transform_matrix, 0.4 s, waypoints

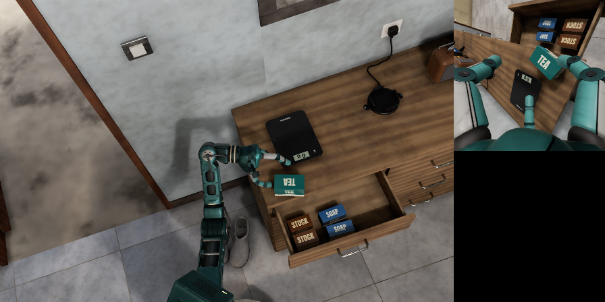R 501 -355 992, -26 -66 -71, 26 66 -71, 105, tips 0 -61 152, 53 31 153, -53 31 153. Camera -188 -184 2588, 45 -2 -89, -30 -95 -13
matrix: -0.931 0.257 -0.259 0.501 0.364 0.661 -0.656 -0.355 0.002 -0.705 -0.709 0.992; gripper: 0.105; thumb: 0.000 -0.061 0.152; index: 0.053 0.031 0.153; middle: -0.053 0.031 0.153

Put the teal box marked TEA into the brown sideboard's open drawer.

matrix: -0.931 0.257 -0.259 0.499 0.365 0.661 -0.656 -0.358 0.003 -0.705 -0.709 0.926; gripper: 0.106; index: 0.053 0.030 0.153; middle: -0.053 0.030 0.153
